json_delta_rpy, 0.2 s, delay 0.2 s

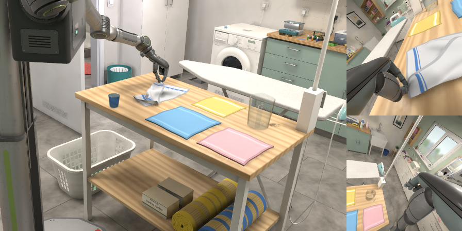R 708 69 1697, 0 0 -100, 100 0 0, 114, tips 18 -13 147, 25 124 148, 5 125 149, -15 125 145, -33 123 122. L 490 794 877, 3 0 -100, -99 14 -3, 0, tips 17 -50 145, 20 -64 147, 8 -53 76, -12 -48 68, -25 -48 62. Camera 369 -1371 1618, 9 91 -41, 100 -7 7

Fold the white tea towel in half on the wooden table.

{"left": {"thumb": {"thumb_x": 0.3, "thumb_y": -8.5, "thumb_z": -3.6}, "index": {"index_x": 1.3, "index_y": 8.5, "index_z": -3.7}, "middle": {"middle_x": 0.0, "middle_y": 0.5, "middle_z": 2.7}, "ring": {"ring_x": -0.2, "ring_y": 0.5, "ring_z": 1.5}, "little": {"little_x": 0.6, "little_y": 1.3, "little_z": 2.6}}}
